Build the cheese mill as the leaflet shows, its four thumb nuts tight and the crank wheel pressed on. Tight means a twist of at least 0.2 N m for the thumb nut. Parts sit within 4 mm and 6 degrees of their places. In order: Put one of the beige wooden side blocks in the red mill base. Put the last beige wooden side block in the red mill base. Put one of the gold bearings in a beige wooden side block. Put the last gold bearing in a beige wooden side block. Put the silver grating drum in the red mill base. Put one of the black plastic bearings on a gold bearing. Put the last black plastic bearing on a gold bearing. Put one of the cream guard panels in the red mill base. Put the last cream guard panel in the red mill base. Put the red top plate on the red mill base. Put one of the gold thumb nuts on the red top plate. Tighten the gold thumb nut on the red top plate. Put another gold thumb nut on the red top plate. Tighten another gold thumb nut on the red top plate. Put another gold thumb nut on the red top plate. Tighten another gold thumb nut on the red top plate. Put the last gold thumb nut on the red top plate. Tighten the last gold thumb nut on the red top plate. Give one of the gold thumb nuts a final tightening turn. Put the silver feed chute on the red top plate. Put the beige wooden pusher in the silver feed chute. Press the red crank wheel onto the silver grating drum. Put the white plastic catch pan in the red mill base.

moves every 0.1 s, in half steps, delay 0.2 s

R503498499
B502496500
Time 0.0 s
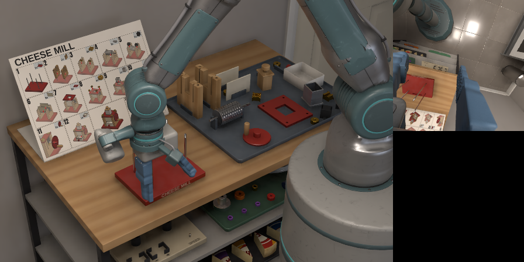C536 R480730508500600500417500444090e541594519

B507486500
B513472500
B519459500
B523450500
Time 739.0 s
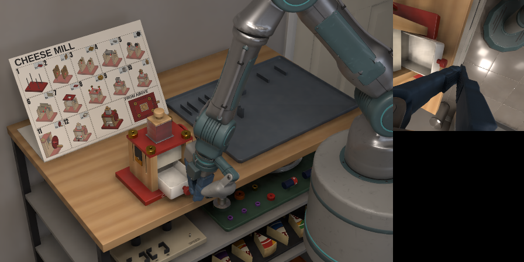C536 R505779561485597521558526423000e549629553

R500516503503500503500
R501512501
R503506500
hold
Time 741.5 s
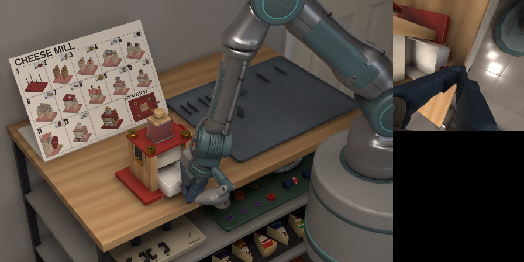C536 R499785569478593529556536425000e543635554

R496498510
R496498510
R496498510
R496498510
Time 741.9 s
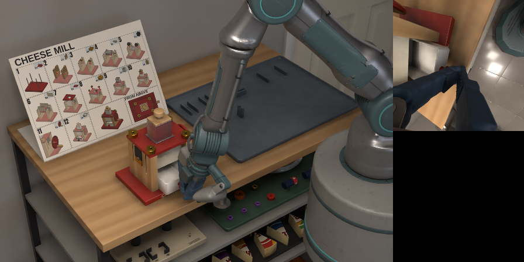C536 R498785571478593529556536425000e542635556

R494498509
R494498509
R494498509
R497498509
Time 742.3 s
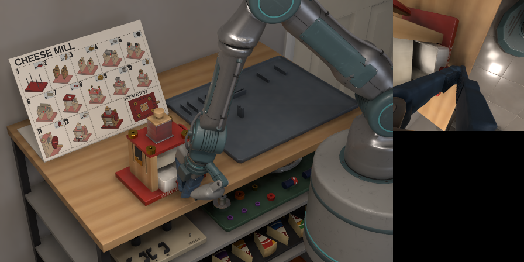C536 R496785573478593529556536425000e542635557

R499498504
hold
hold
hold
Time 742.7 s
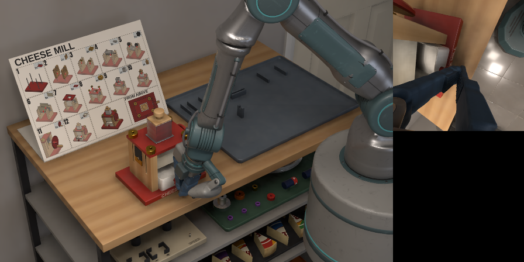C536 R495786575478593529556536425000e541636558

R501498501
R499498504
R499498507
R499498507
R497496506
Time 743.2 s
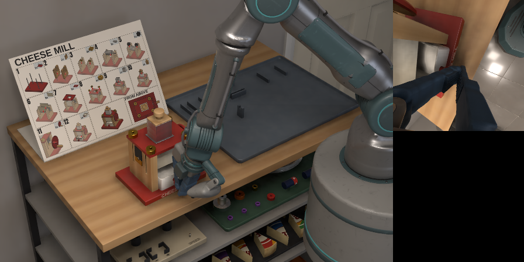C536 R495786575478593529556536425000e541636559

R499496504
R499496504
R500498503
R500498503
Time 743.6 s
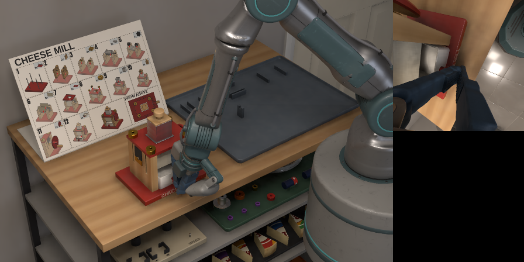C536 R494785576478593529556536425000e541636560

hold
hold
R501498499
hold
R501498501
